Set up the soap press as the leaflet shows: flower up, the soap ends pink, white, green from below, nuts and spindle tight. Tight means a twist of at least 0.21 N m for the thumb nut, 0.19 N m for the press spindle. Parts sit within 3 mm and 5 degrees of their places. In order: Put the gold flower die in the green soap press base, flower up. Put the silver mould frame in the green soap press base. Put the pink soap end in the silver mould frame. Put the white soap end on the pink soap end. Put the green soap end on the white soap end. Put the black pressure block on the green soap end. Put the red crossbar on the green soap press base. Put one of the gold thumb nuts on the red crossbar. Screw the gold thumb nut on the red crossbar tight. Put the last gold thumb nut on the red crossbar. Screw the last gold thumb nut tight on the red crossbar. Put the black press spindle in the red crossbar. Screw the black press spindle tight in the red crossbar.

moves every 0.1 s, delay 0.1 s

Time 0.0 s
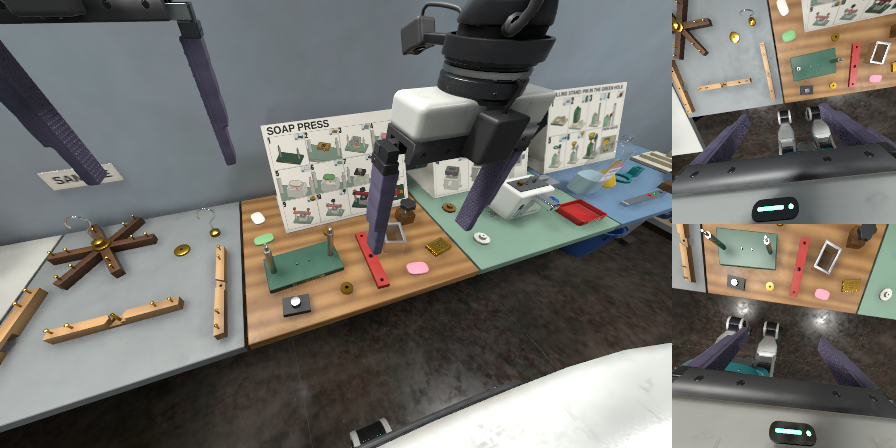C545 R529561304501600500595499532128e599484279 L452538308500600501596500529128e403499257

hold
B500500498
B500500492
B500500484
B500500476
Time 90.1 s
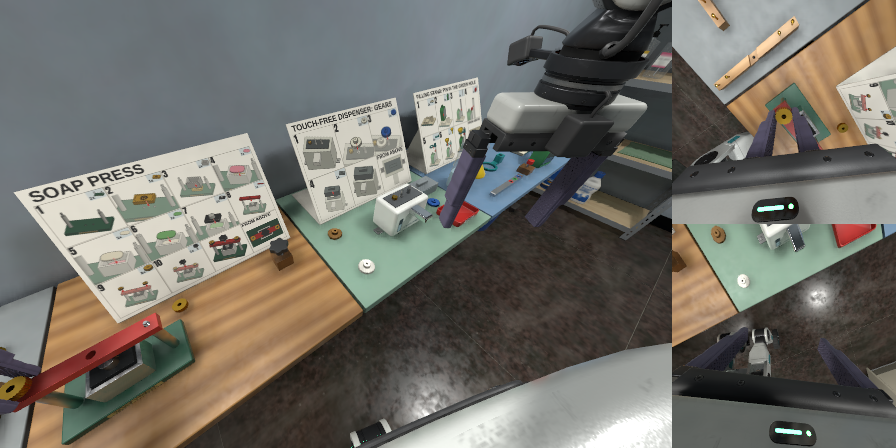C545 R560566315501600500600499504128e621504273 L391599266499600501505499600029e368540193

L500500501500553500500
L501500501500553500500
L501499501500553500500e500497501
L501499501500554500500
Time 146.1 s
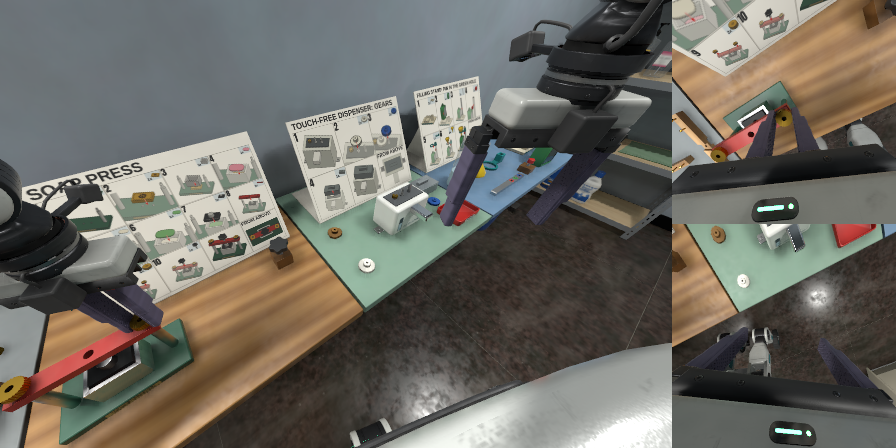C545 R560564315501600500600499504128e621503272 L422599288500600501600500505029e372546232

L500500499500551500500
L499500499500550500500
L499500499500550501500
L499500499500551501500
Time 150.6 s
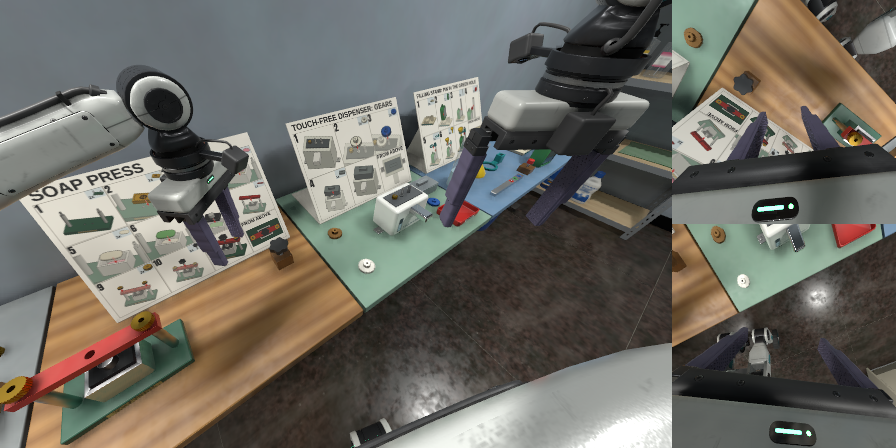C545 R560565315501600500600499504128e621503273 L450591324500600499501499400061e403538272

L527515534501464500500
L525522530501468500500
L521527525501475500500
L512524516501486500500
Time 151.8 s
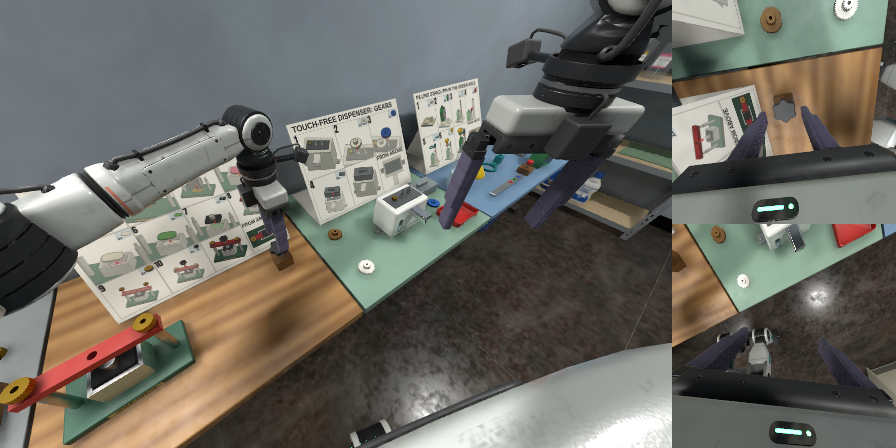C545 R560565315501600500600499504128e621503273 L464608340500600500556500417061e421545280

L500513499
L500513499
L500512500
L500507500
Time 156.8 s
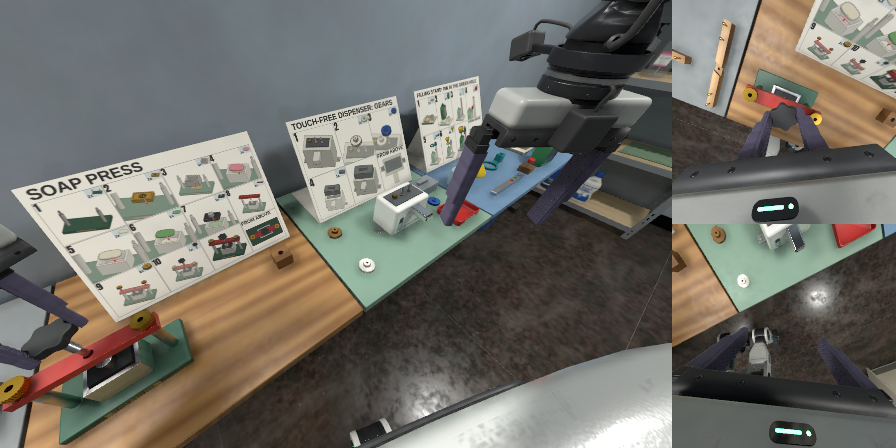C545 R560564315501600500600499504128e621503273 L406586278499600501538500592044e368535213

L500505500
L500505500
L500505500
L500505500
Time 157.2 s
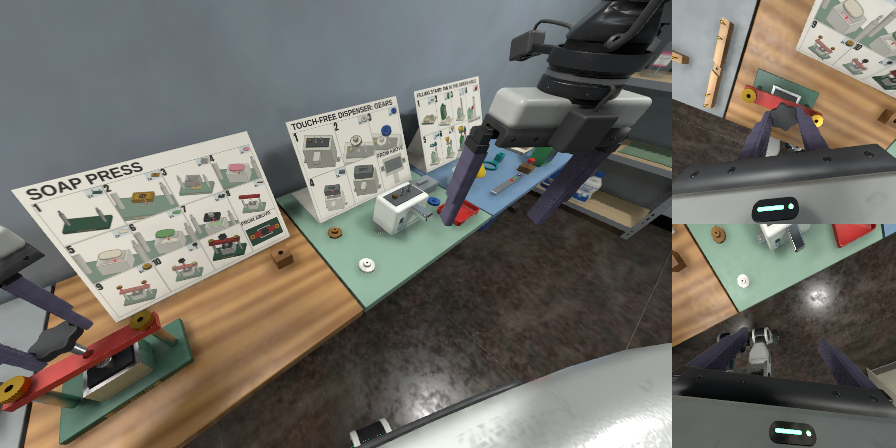C545 R560564315501600500600499504128e621503273 L406588278499600501538500592044e367536213

L500505500
L500505500
L501504500
L500504500
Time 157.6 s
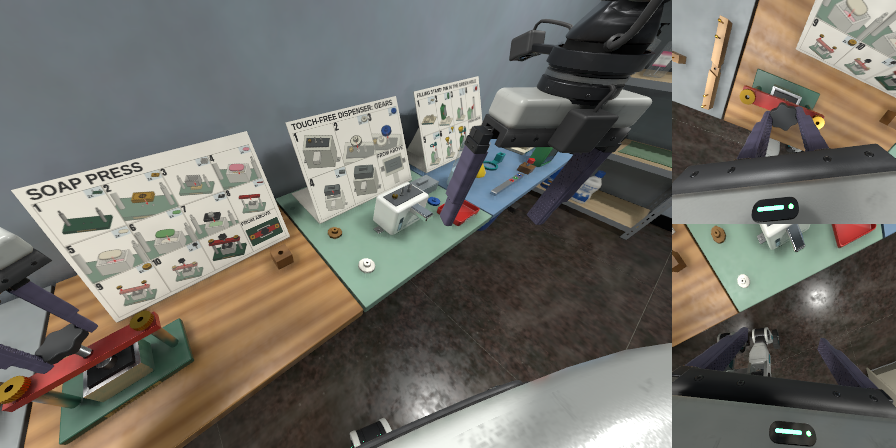C545 R560564315501600500600499504128e621503273 L406590278499600501538500592044e367537213

L500504500
L500500500
hold
hold
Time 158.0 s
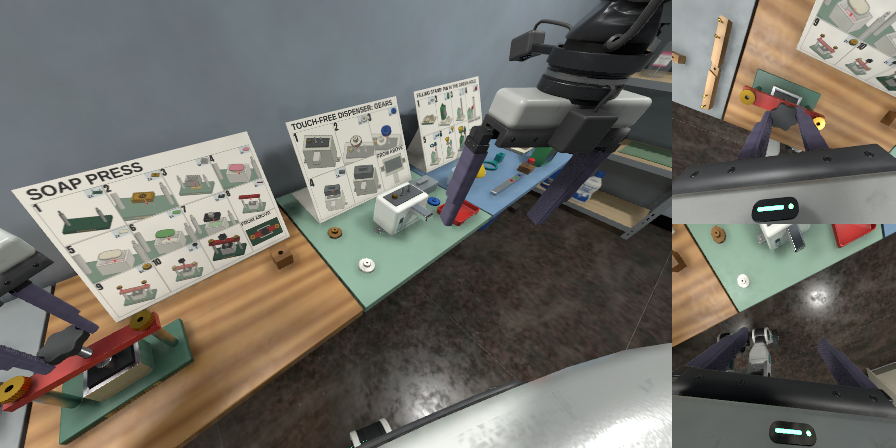C545 R560564315501600500600499504128e621503273 L406591278499600501538500592044e367537213

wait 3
L501500500500522500500
L501500501500544500500
L501500501500552500500
L501500500500553500500
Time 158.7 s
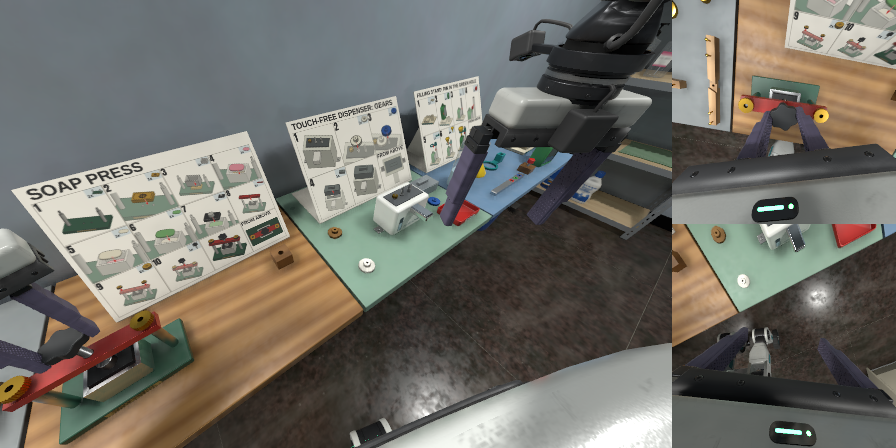C545 R560564315501600500600499504128e621503273 L407591277499600501573500568044e367538213

L501500500500553500500
L501500500500553500500e501498501
L501500500500553500500
L501500500500553500500
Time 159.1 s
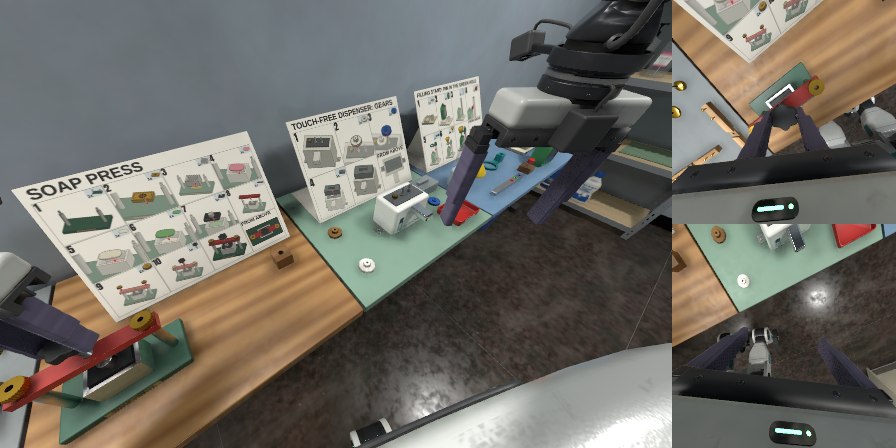C545 R560564315501600500600499504128e621503273 L407591276500600501600500495044e367537213

L501500500500553500500
L501500500500553500500
L502500500500553500500
L502500500500553500500e501497502
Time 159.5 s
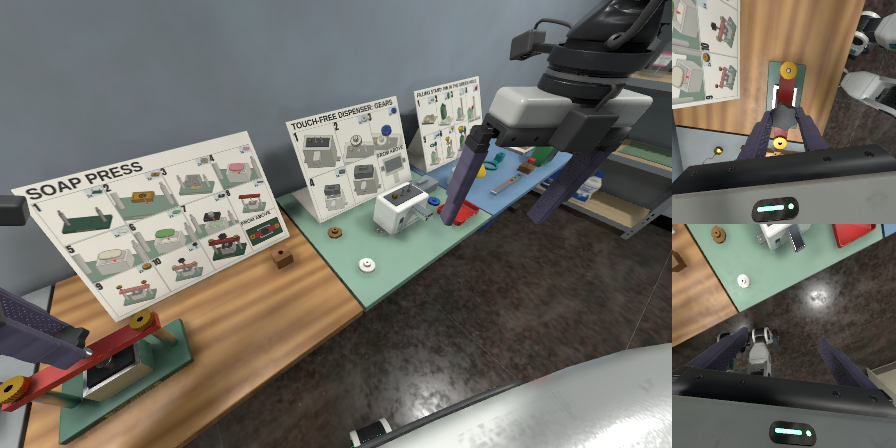C545 R560564315501600500600499504128e621503272 L406591275501600501565500424044e367539213

L502500500500553500500
L502500500500553500500
L502500500500553500500
L502500500500553500500
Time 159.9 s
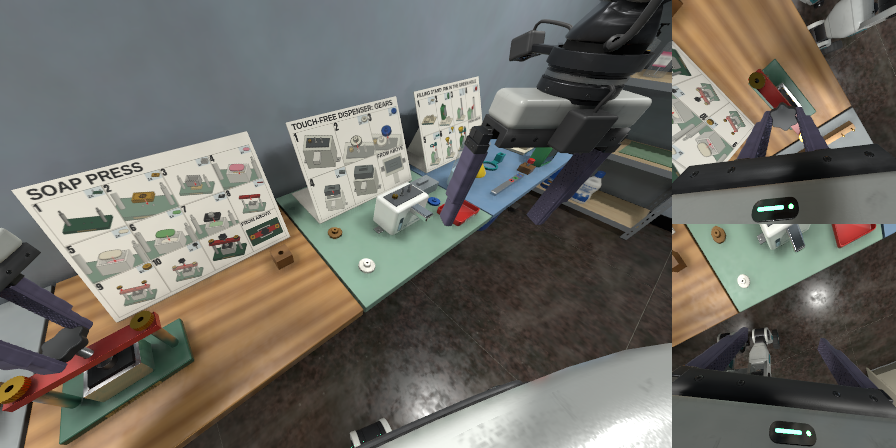C545 R560564315501600500600499504128e621503273 L405591274501600500491500400044e367539213

L502500500500554500500
L502500500500554500500
L502500500500553500500e501498501
L502501500500553500500
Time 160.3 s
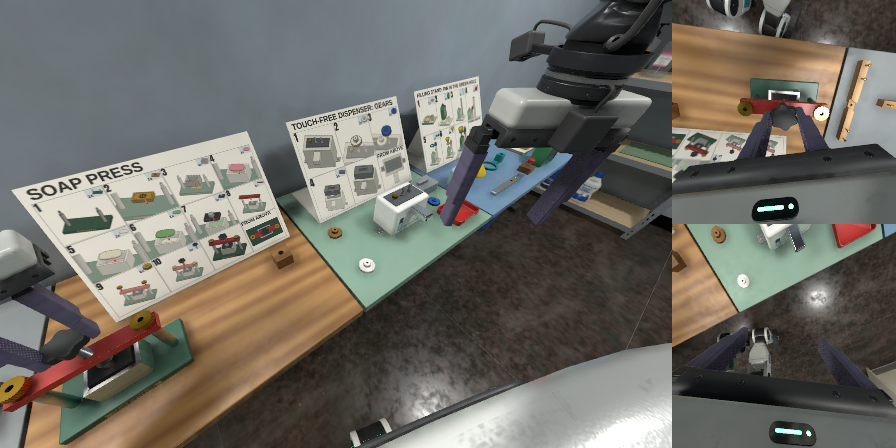C545 R560564315501600500600499504128e621503273 L404591275500600499421500438044e368539214

L502501500500553500500
L501501500500551500500
L501501500500542500500
L501501500500530500515
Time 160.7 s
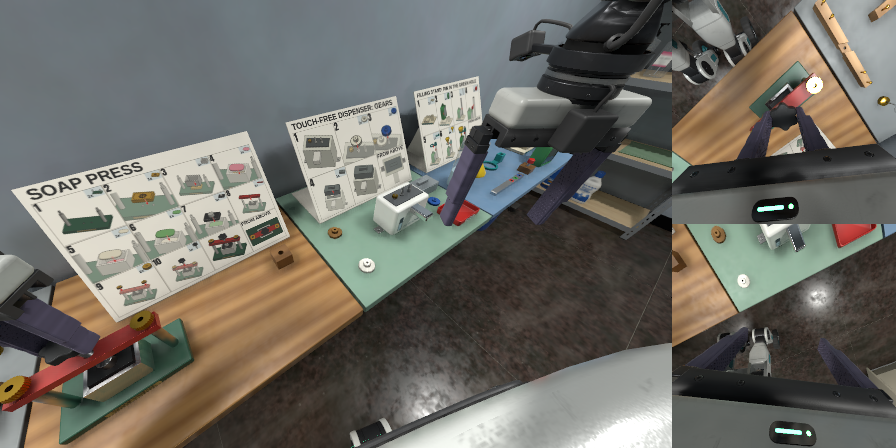C545 R560564315501600500600499504128e621503273 L404591277499600499401500510044e367540214

L501500500500516500500
hold
hold
hold
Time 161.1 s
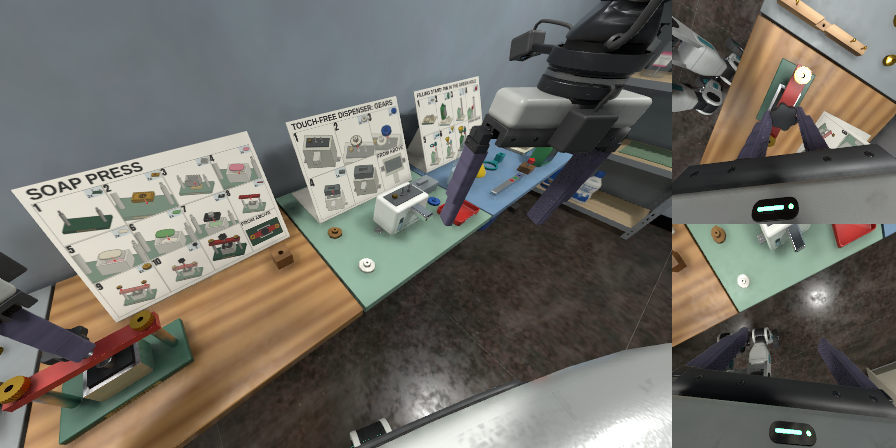C545 R560564315501600500600499504128e621503273 L404591277499600499405500531050e367540214

hold
hold
hold
L500500500500478500500
L500500500500457500500e501497499
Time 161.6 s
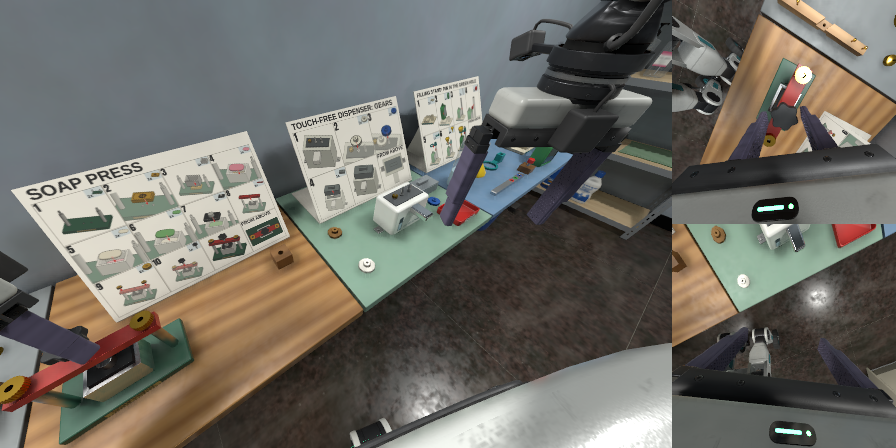C545 R560564315501600500600499504128e621503273 L404591277499600499402500517059e367540214

L500500500500450500500
L500500500500450500500
L500500499500450500500
L500500499500449500500
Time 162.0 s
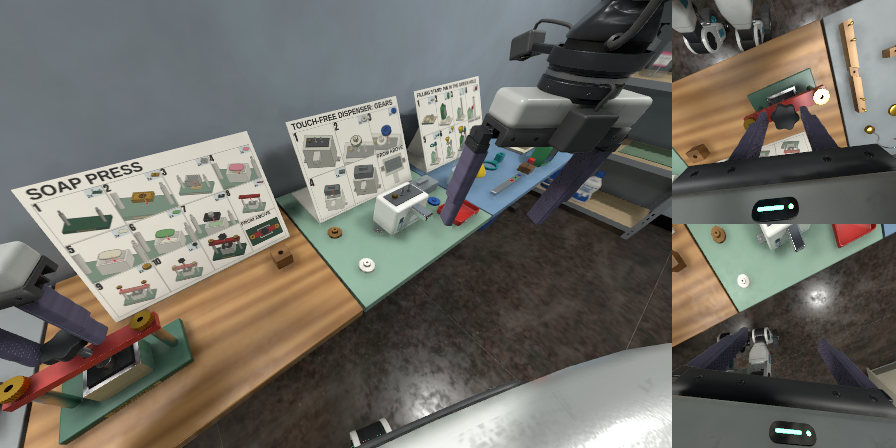C545 R560564315501600500600499504128e621503273 L404591275500600499417500444059e367539214

L500500500500449500500e500497498
L500500500500449500500
L500500500500450500500
L500500500500450500500
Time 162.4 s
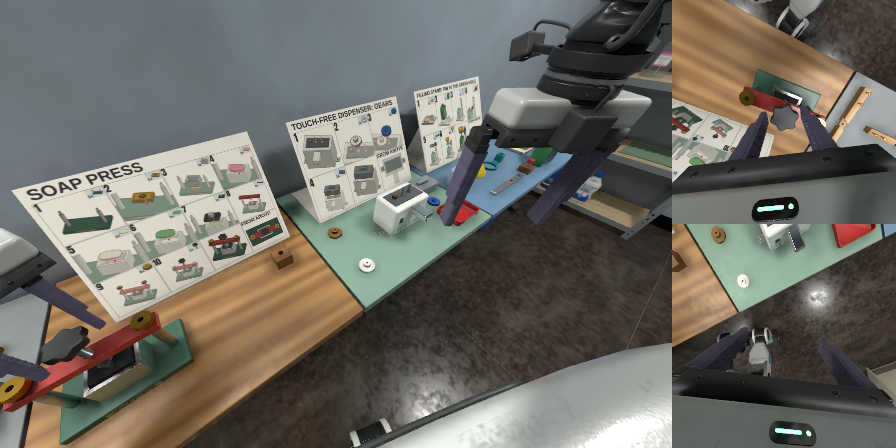C545 R560564315501600500600499504128e621503273 L405591274501600500480500402059e367539213

L500500500500449500500
L500500500500449500500
L500500500500450500500e501497500
L500500500500450500500
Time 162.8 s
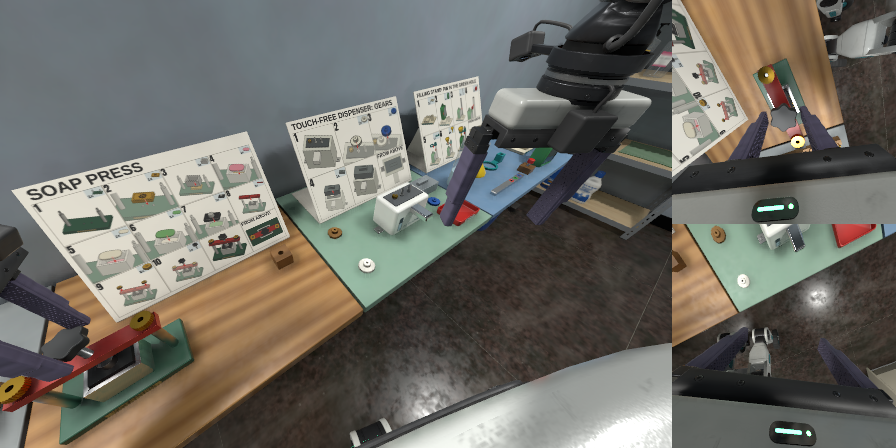C545 R560564315501600500600499504128e621503273 L407591275501600501554500416059e367539213

L500500501500450500500
L500500501500450500500
L500500500500449500500e500497499
L500500500500449499500
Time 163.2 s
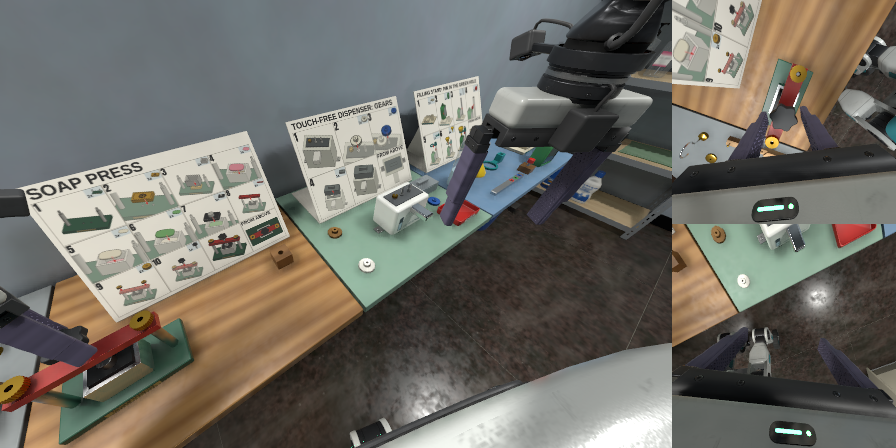C545 R560564315501600500600499504128e621503272 L407591276500600501598500478059e367538213

L500500500500450499500
L500500500500450500500
L500500500500449500500
L500500500500449500500
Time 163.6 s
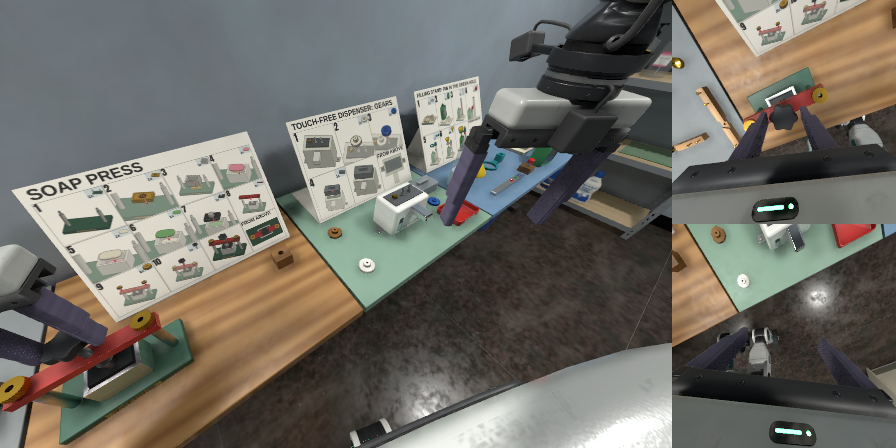C545 R560564315501600500600499504128e621503273 L407591277500600501585500553059e367538213

L500500500500450500500e500496499
L500500500500450500500
L500500499500449500500
L500500499500451499500
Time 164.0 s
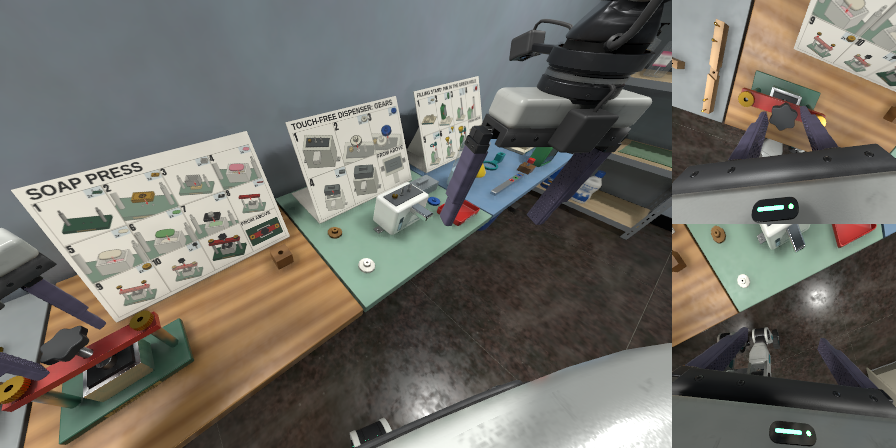C545 R560564315501600500600499504128e621503273 L406591278498600501524500597059e367537213

L500500500500460499500
L500500500500471500500
L500500500500485500500
L500500500500495500500
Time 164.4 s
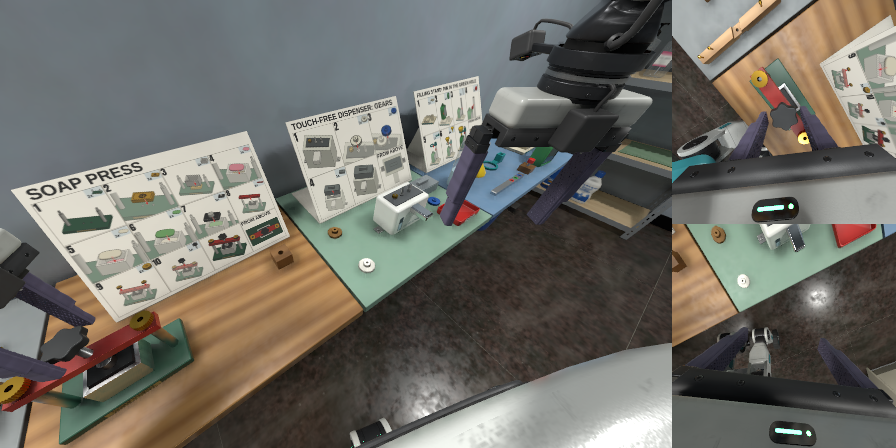C545 R560564315501600500600499504128e621503272 L405591278499600500479500598059e367537213

hold
L500500500500501500460
L500500500500501500460
L500500500500500500460
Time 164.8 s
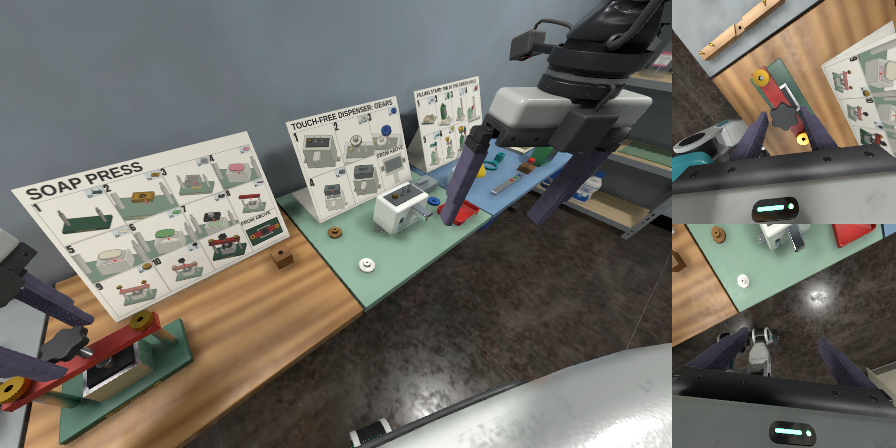C545 R560564315501600500600499504128e621503273 L405591278499600500479500598059e367537213

hold
L500500500500500500460
L500500500500500500490
L500500500500504500490
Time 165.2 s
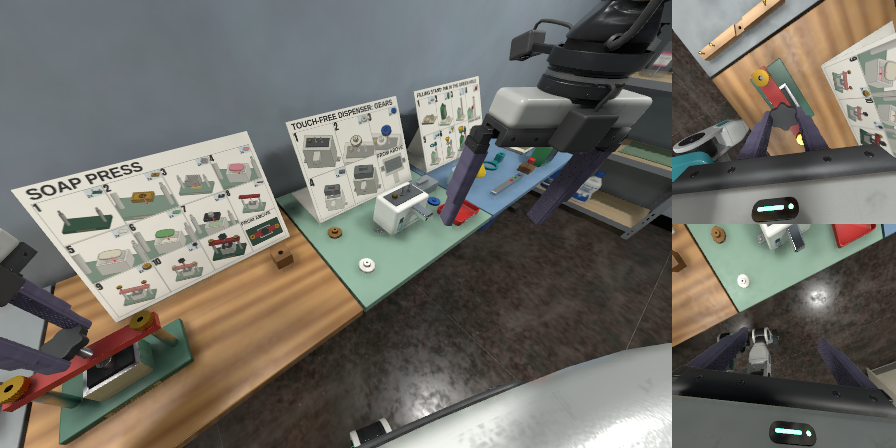C545 R560564315501600500600499504128e621503273 L405591278499600500478500598044e367537213

L500500500500522500490
L500500500500541500500e500498499
L500500500500549500500
L500500500500550500500
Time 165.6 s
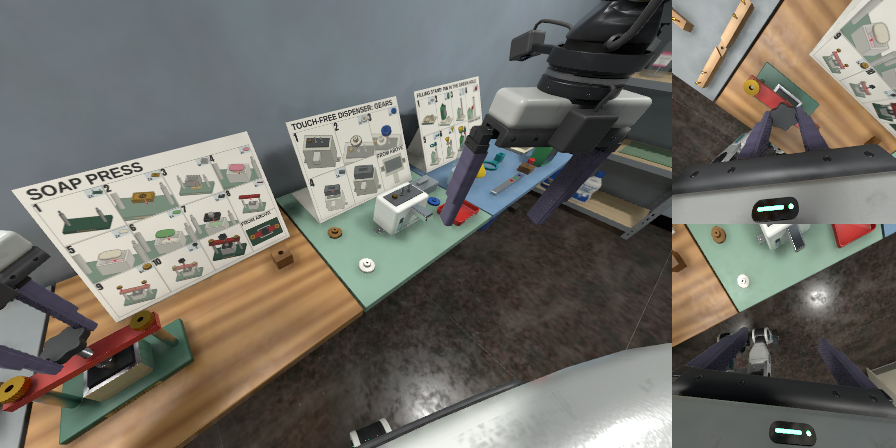C545 R560564315501600500600499504128e621503273 L406591278499600501530500596044e367537213

L500500501500551500500
L500500501500551500500
L501500501500550500500
L501500501500550500500e500497499
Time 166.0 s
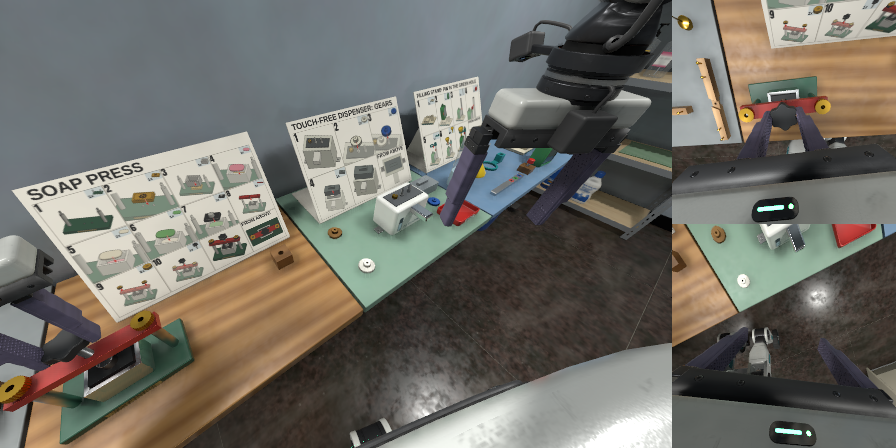C545 R560564315501600500600499504128e621503273 L407591277500600501588500548044e367538213

L501500501500551500500
L501500502500551500500
L501500502500551500500
L501500502500551500500
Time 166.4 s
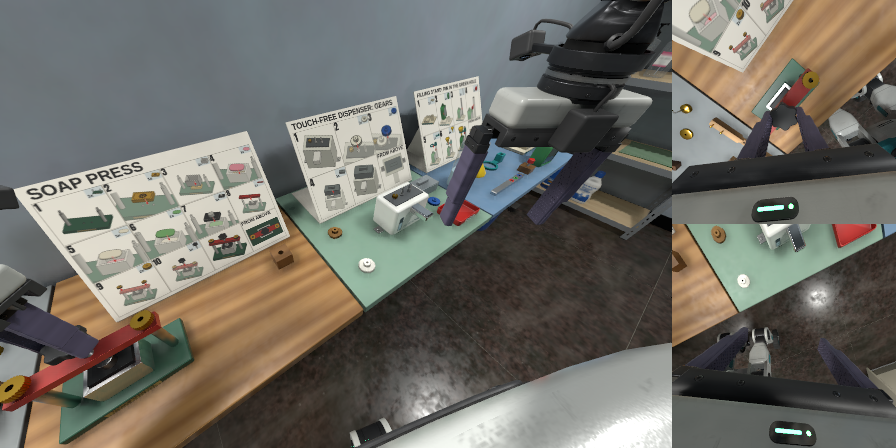C545 R560564316501600500600499504128e621503273 L407591276500600501596500473044e367538213

L502500501500551500500
L502500501500551500500
L502500501500551500500
L502500501500551500500e500498500
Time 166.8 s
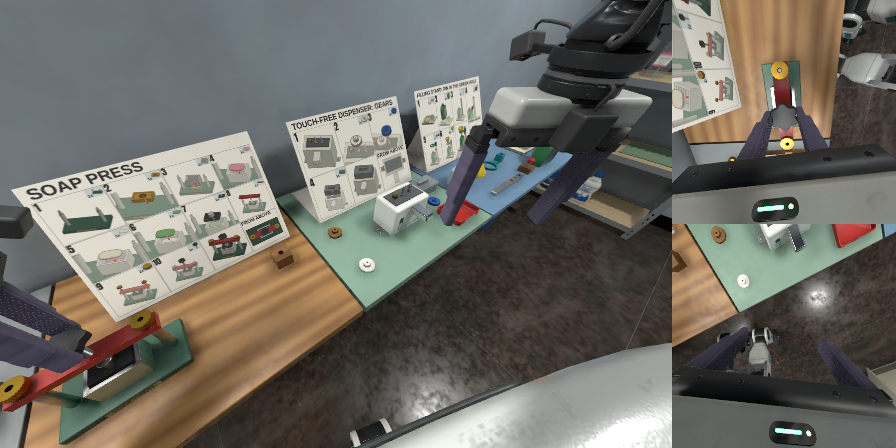C545 R560564315501600500600499504128e621503273 L406591275501600500549500413044e367539213

L502500501500551500500
L502500501500551500500
L502500500500551500500
L502500500500551500500
